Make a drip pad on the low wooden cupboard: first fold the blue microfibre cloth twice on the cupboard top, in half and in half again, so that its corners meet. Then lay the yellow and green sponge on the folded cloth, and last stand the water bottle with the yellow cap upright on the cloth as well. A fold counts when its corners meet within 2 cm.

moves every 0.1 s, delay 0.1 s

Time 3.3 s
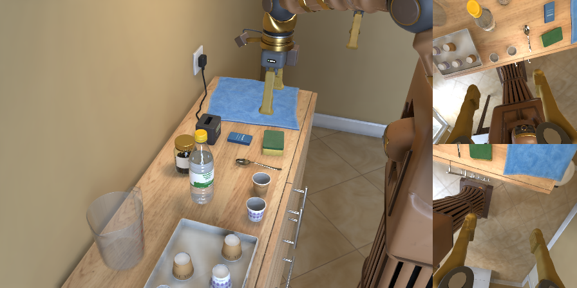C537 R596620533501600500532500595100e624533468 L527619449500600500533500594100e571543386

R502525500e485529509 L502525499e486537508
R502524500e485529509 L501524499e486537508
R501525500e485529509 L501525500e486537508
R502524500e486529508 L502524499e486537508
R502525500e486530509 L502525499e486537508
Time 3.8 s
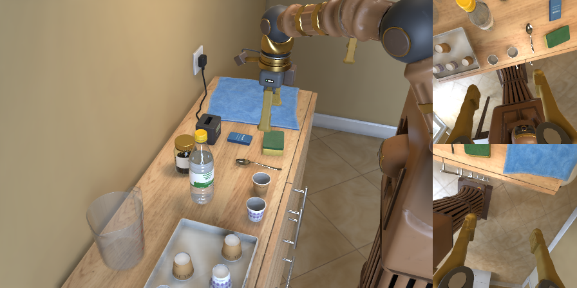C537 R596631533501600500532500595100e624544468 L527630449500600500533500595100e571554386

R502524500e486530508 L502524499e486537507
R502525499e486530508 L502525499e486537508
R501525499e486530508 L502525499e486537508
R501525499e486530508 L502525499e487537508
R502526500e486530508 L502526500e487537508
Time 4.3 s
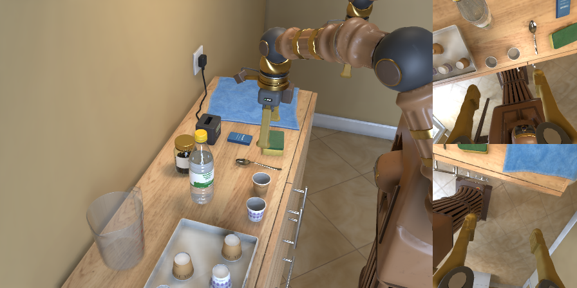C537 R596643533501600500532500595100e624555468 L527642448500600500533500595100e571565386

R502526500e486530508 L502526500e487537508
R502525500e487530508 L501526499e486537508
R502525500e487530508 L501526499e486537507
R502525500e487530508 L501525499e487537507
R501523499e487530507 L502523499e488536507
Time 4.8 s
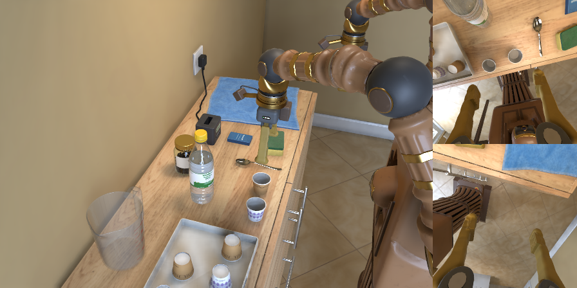C537 R596654533501600500532500595100e624566468 L527653448500600500533500595100e571577386

R501518499e488528505 L502518499e488534506
R501512499e488521506 L502512499e488527506
R502505500e488513507
Re487506508
hold
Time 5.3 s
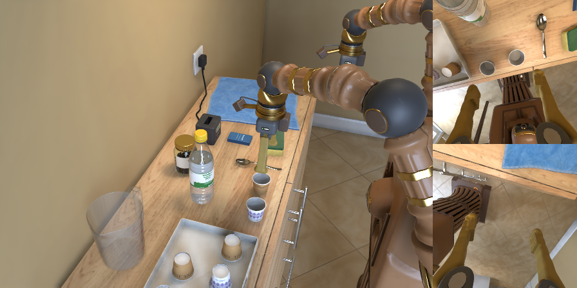C537 R596659533501600500532500595100e624573467 L527658448500600500533500594100e571584386

hold
hold
R497501505 L507501505503499499500
R492502510500499500495 L513501511506499498497
R487504516 L520502518510498496500
R484506520500498501492 L524503522512497495496
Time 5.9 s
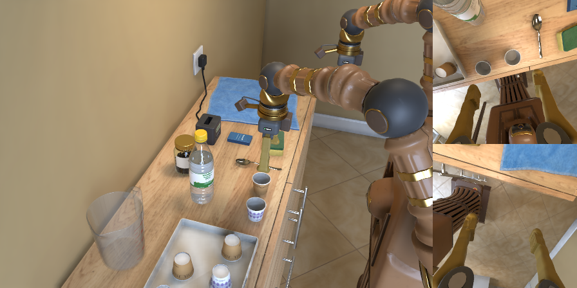C537 R593660536501600500531500595095e622574471 L530659452502600505532494595097e571583385

R482507523501498501500 L528504526514496494500
R480508525501498501497 L530504529516496494497
R478509526501498501500 L533505531517496493500
R477510527501497501496 L535506532518496493500
R476511527 L537508534519496492500
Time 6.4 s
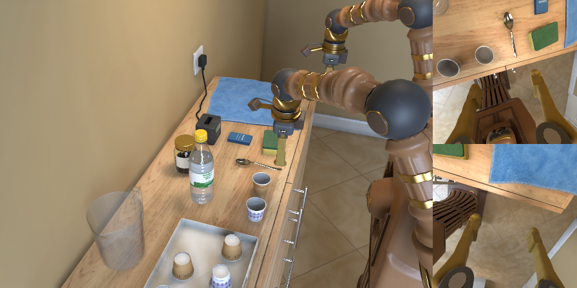C537 R583664548500600500527500596085e616576483 L544662466511594531524467592092e571582383

R477511528501497501500 L536509535520496492495
R477512527e468523533 L534510535519495492500
R478512526501498501496 L531510535519495493500
R480513523501498500500 L529510534518496493500
R482513521501498500500 L526510532517497494497
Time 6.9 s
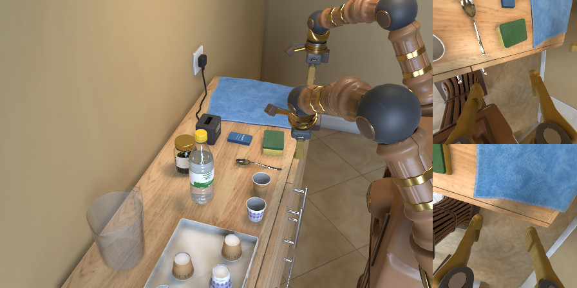C537 R574669559500600500525500597081e608583495 L556666479517583554514444582087e566585383

R484514518500498501500 L523511531516497494500
R486515516500498501497 L521512531515496494500
R486517516 L520515532515496494500
R486519516501498500500 L519517533516497494496
R487520516 L519521533517497493500
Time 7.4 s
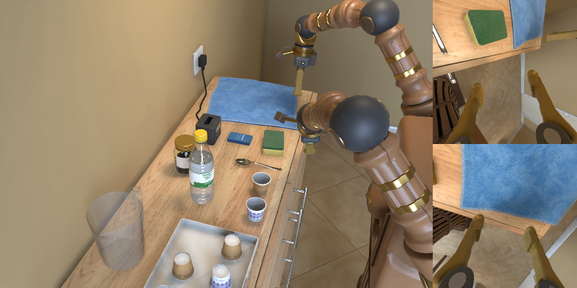C537 R567676566500600500522500598078e602590504 L565672493521567572504426567080e556594389

R487522515501498501500 L519523533517496493500
R488522513 L518525532516496493500
R490522511500499501503 L518524530516496494497
R491520510500499500503 L517524528515497495500
R492518509500499500495 L515523526515497495500
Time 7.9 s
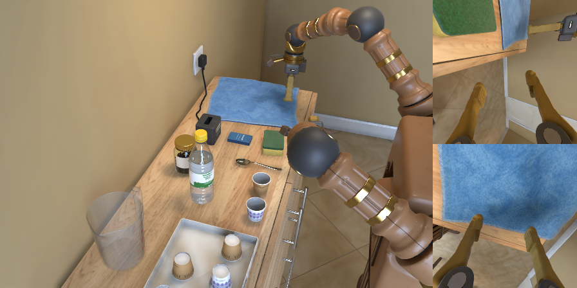C537 R561686572500600500520500598081e598597511 L572682507522546586493413549077e542618397

R494514507 L513521524513497495500
R497511506 L511519520511497496500
R499506503 L509515515509497497500
L507512511507498497503
L505507506505499498503
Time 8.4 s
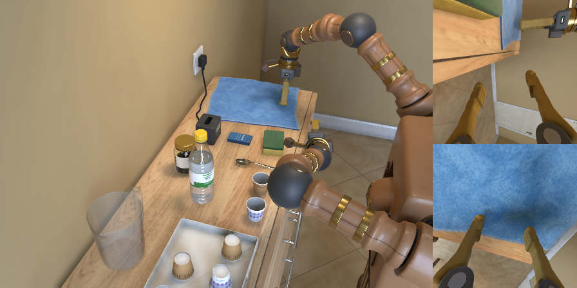C537 R559690575500600500519500598076e596601514 L576691515521530593486407534080e537642402

L504503503503500499496
L502500501501500500500
hold
L502498499500500500505
R502499499500499500500
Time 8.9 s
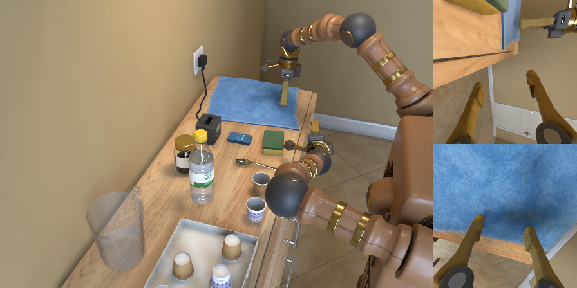C537 R559690575500600500519500598076e596601514 L577691516521529593485407532078e537645402

hold
L501499500
hold
hold
hold
hold
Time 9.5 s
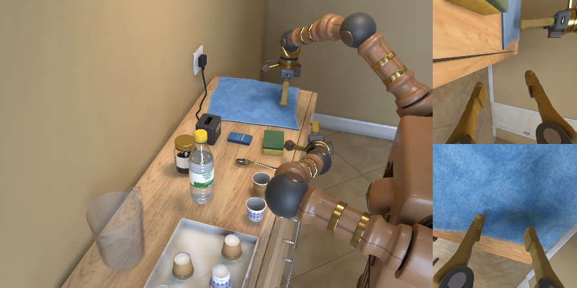C537 R559690575500600500518500598076e596601514 L577691516521529593485407532075e537645402

hold
L503498499
R502499498
L503498499
hold
R502499499 L502498500
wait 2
R502502499
R501505499
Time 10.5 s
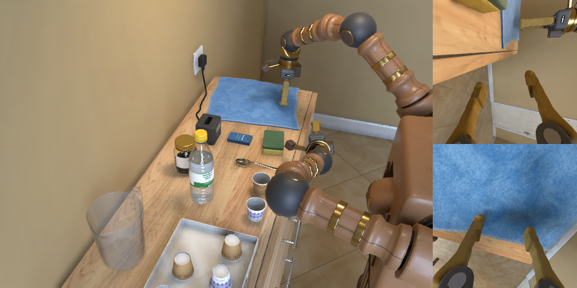C537 R559690575500600500518500598076e596601514 L577691516521529593485407532075e537645402

R501509499
R501509499
R502508499
R502506499
R502504499
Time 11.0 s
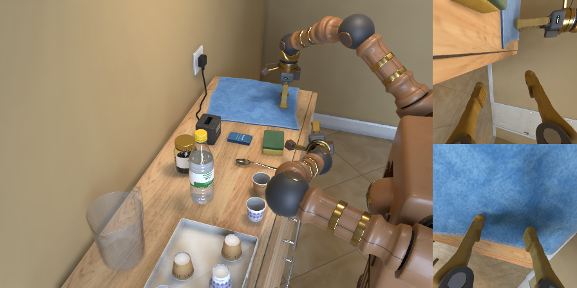C537 R559694575500600500518500598076e595603515 L577691516521529593485407532075e537645402

R501503498
hold
hold
hold
R502500499
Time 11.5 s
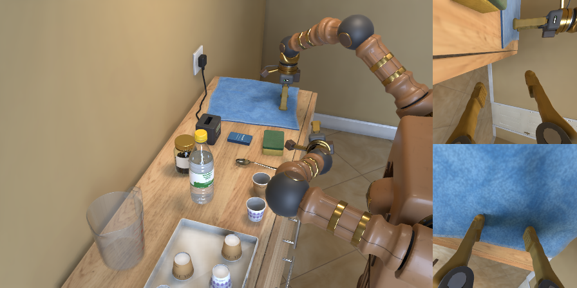C537 R559695574500600500518500598076e595603515 L577691516521529593485407532075e537645402

R502501499
R504501499
R506501498
R508500497
R510500496
R512501495e492507499
R514501493
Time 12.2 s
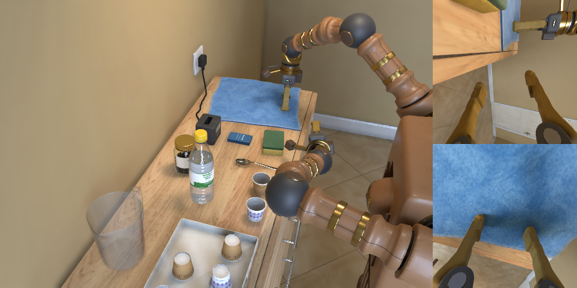C537 R561695573499600500518500598076e596601514 L577691516521529593485407532075e537645402

R516501493
R517501493
R518501493
R518501493
R517501493
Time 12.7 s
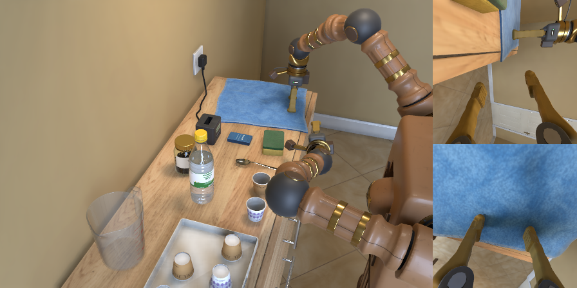C537 R568695570499600501518500598076e599597512 L577691516521529593485407532075e537645402

R517501493
R516501493
R516501493
R514501494
R511501496
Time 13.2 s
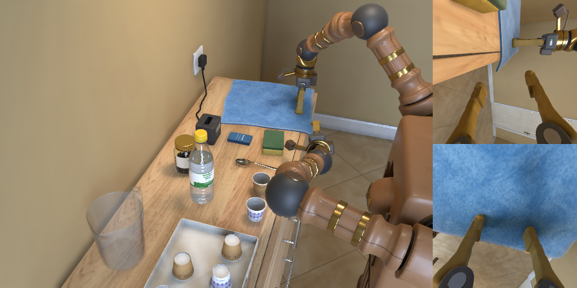C537 R573695568499600501518500598076e602594511 L577691516521529593485407532075e537645402

R508501497
hold
hold
hold
hold
R503495500499501501500
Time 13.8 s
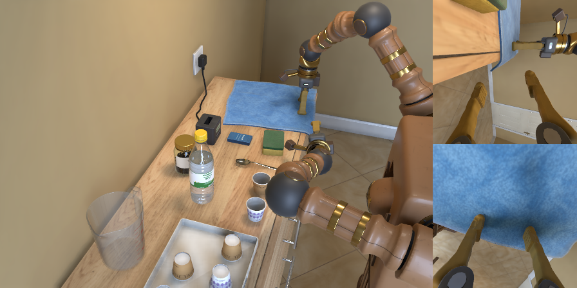C537 R575695567499600500518500598076e603593511 L577691516521529593485407532075e537645402

R504489500498502502500
R505482501497504503500
R504477501497505504500
R504477501496506505500
R505479502495507505500
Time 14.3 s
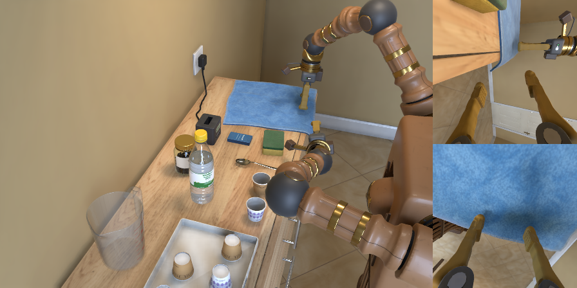C537 R576688568494600496525506597076e608590511 L577691516521529593485407532075e537645402

R507484503494507506500
R508488505494508506503 L502499500500500500504
R510491506493508507503 L501500500500500501500
R512492507492509508495 L501501500501499502500
R514492509492510509500e509511520 L501502500502498504500e500506501
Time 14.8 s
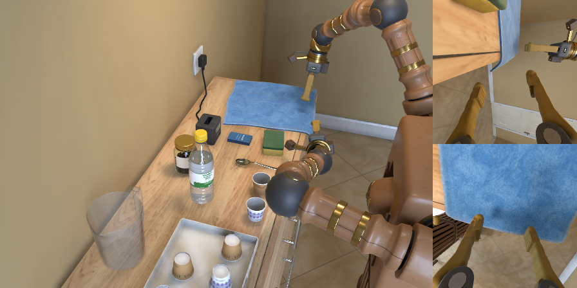C537 R579683570483598487535518592074e616589516 L577691516520529594486406532079e537645402

R515493511491511509500e510513521 L503503500503497505500
R516494513491511509500 L503503501503496506500
R517494515490512510500 L503504501503496507505
R518495516490512510500 L503505501504496508500
R518494516490513511500 L503506501504495508508
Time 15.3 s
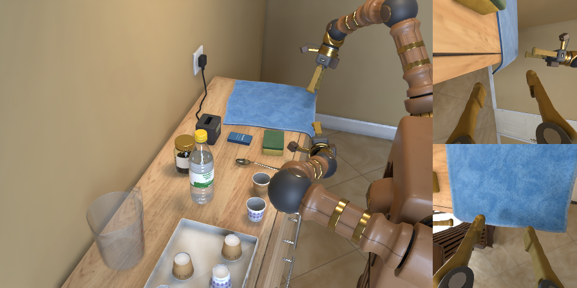C537 R585681576468592479545535582074e626592524 L577693517513526596493404527084e539645405

R518495516490513511503 L503506501504495508500
R518495516490513511497 L503505502504495508500
R518496516490513511500 L504505502504496507500
R516497515490512510500e508521521 L503504502503496506500
R511498510493508507500e499517515 L502502501502497504500e496526496
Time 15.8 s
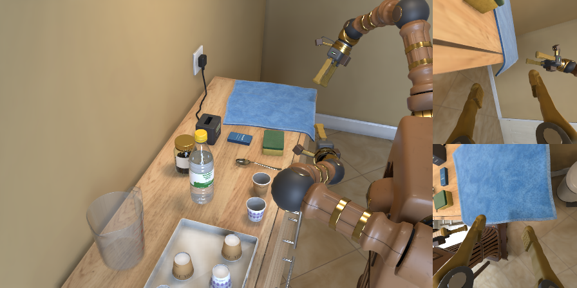C537 R593679584448581473553556564071e638597532 L578696517503522598503402521087e541648409

L502500501501499502505e491539487
R502499501 Le490549483
Le492551481
L502499499501500500497e496551482
Le500551482
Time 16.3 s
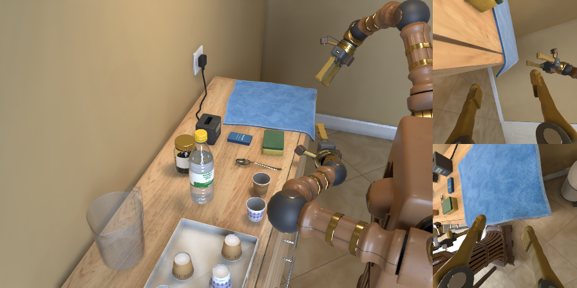C537 R593679585446579473553558562071e639599533 L579696518503521598504402521089e539664404

R502498500499501501500 Le504548484
R505498504497504503500e491511509 L501500500500500501500e505536489
R509498509494508507500e493516512 L501501502501499502500e504522495
R512500513492511509500e498521515 L501501503
R513501515490512510500e500523517 L502501504
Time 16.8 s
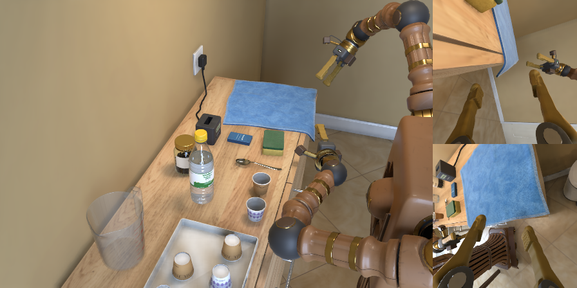C537 R596679588437573473554566552071e640602535 L578697518502520598505402520089e541678401

R512503516489513511500e501525519 L503501505500500500504
R512505516489514511500e504527519 L503501506
R512508517489514512500e505530519 L502501507
R512511517489515512500e504532518 L502500507500500500497
R512512517488515512500e506532518 L502499508
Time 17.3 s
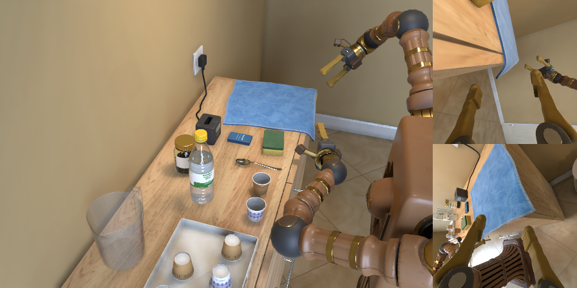C537 R600682596421556477550582529071e645611542 L579697521502520598505402520090e542678403

R512513516489514512500 L503499509
R511512515490513511500 L504499509
R509513513491512511500e507528512 L503500510
R506512510492511509500e501525510 L502500510
R505513508493509507500e498522508 L502500510
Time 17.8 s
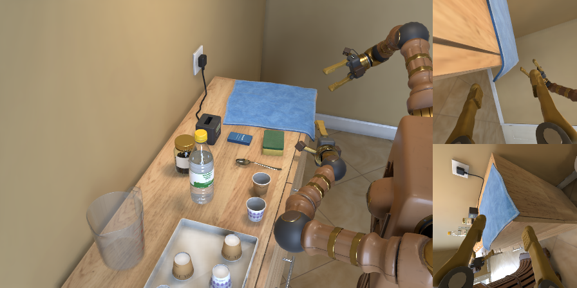C537 R604688602410540485540592508071e650622547 L580697526502520598505402520090e545677406

R503512506494507506500e499519507 L502499509
R501511504495506505500e500518506 L501499508
R499512503496505505500 L502499508
R498512503496505504500 L502500508
R497512504497504503500 L502499507
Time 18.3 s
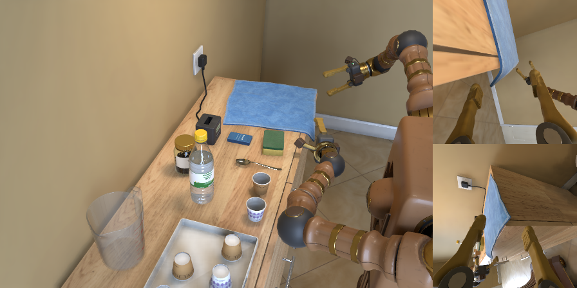C537 R603693604406533490533594499071e652629549 L580697529502520598505402520090e547677409

R496511503498504502500 L502500506
R497510502498503502500 L502499504
R498507501 L502499503
R499503500499501501500
hold
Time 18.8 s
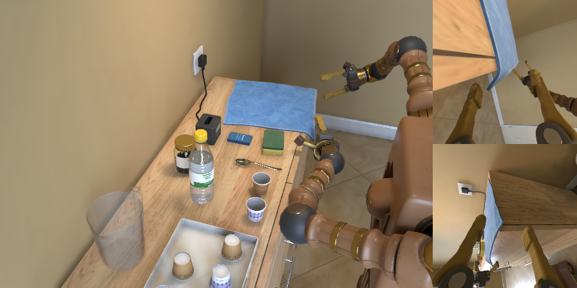C537 R602697606405530492531595495071e653633550 L580697532502520598505402520090e548677411

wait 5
L501500499
hold
hold
R496498498 L501500499500500500503
R490498498 L501499500500500500495
R484498497
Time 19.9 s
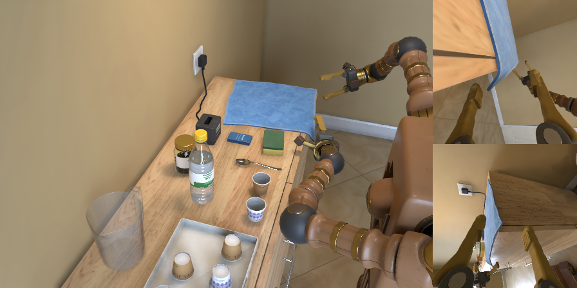C537 R601697606405530493531595495071e653633550 L580697532502520598505402520093e548677411

R482499497 L501499500500500500488
R480499498 L501499500
R479499498 L501499500500500501495
R480499498
R482499497 L501499499500500500494
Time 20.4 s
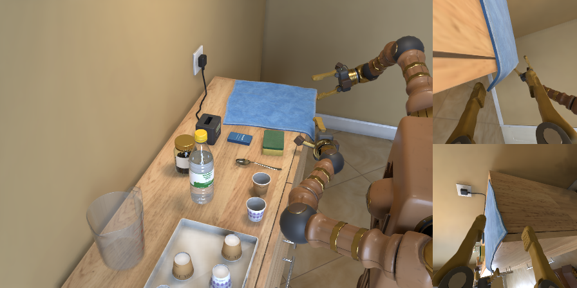C537 R591697606405530492531595495071e651633551 L580697532502520598505402520076e548676411

R487498497 L500499499
R491497497
hold
hold
hold
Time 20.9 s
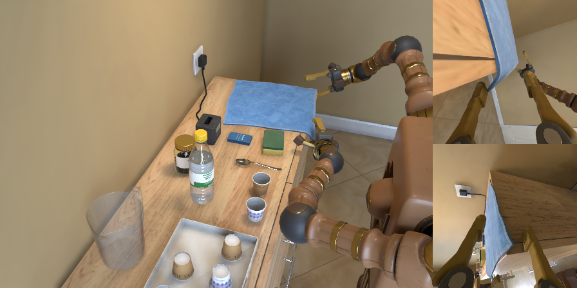C537 R586697605405530493531595495071e650633551 L580697532502520598504402520070e548676411

R501498498500500500496 L501499500500500501493
hold
L502499500
hold
R502498497500500500490 L502499499500500500491
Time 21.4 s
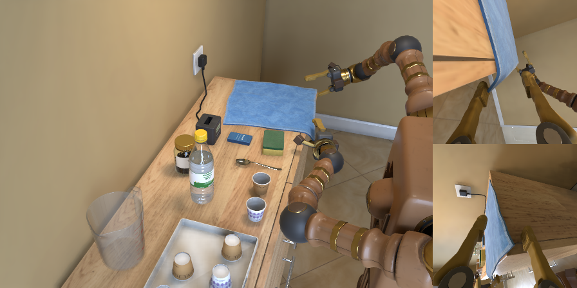C537 R586697605405530493531595494063e649633551 L580697532502520598505402520059e548676411

R502497497
R503496497500500500488 L502498499500500500489
R503496498
R503496498500500500489 L501498500500500500491
R503496497 L501498500
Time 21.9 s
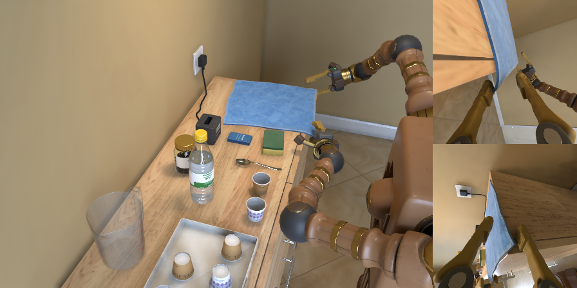C537 R587696605405530493531595494036e650632550 L580697532502521598505402520035e548676411

R503496497500500500493 L501497500500500500494
R503496497
R503497497500500500494 L501498499500500500494
R503497497 L501498499
R503497497
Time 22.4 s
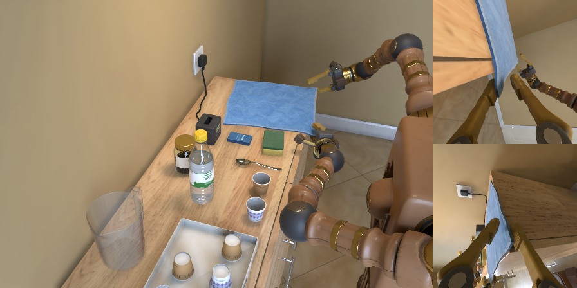C537 R587695605405530493531595494023e650631550 L580696532502521598505402520023e548675411

hold
hold
hold
R502498497500499500495 L501499500500500500494
hold
L501498499
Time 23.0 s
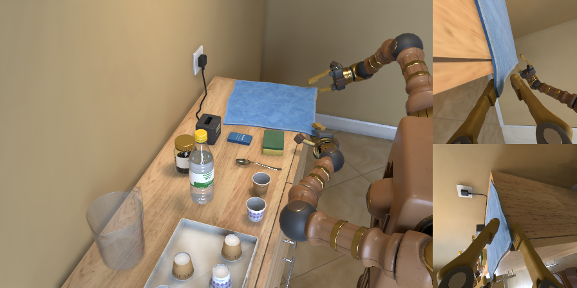C537 R588695605405530492531595494018e650630550 L580696532502521598505402520017e548675412

R502498498
R502498498501500500495 L501499499500500500495
hold
R501498498 L502499499
L502499499
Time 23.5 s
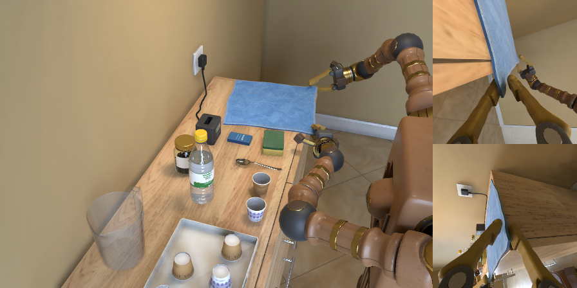C537 R588695605405530492531595495013e650630550 L580696532502521598505402520012e548675411

R501498498500500500496 L502499499500500500497
hold
R502498498500500500497
hold
hold
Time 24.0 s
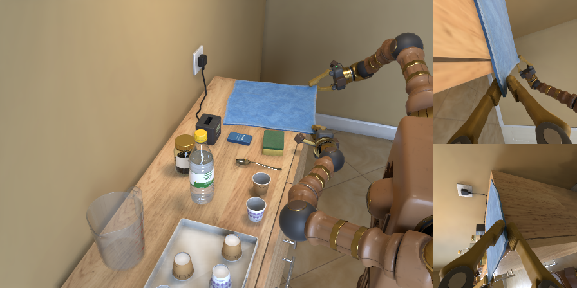C537 R588695605405530493531595495003e650630550 L580696532502521598505402520007e548675412

R501499497
L501499500500500500503
L501499499500500501503
L501499499500500501503
L501499499500500500496
